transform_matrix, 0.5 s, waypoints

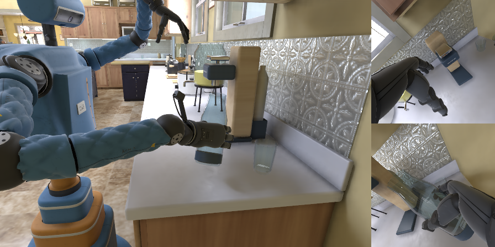R 585 -270 1058, 20 90 -38, 96 -26 -12, 72, tips 16 4 124, 28 100 125, 6 86 125, -16 89 121. L 493 94 1330, 0 0 -100, -100 0 0, 96, tips 17 13 122, 29 -106 123, 6 -107 125, -18 -107 121. Camera 416 -889 1309, 13 93 -34, 99 -14 1
right matrix: 0.203 0.959 0.197 0.585 0.339 -0.258 0.905 -0.270 0.918 -0.116 -0.378 1.058; gripper: 0.072; thumb: 0.016 0.004 0.124; index: 0.028 0.100 0.125; middle: 0.006 0.086 0.125; ring: -0.016 0.089 0.121
left matrix: 0.001 -1.000 -0.003 0.493 -1.000 -0.001 0.002 0.094 -0.002 0.003 -1.000 1.330; gripper: 0.096; thumb: 0.017 0.013 0.122; index: 0.029 -0.106 0.123; middle: 0.006 -0.107 0.125; ring: -0.018 -0.107 0.121

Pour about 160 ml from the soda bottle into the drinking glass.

right matrix: 0.301 0.859 0.413 0.631 0.516 -0.511 0.688 -0.317 0.802 0.006 -0.597 1.056; gripper: 0.057; thumb: 0.021 0.043 0.121; index: 0.027 0.078 0.129; middle: 0.006 0.070 0.122; ring: -0.016 0.086 0.121
left matrix: 0.001 -1.000 -0.002 0.493 -1.000 -0.001 0.000 0.094 0.000 0.002 -1.000 1.330
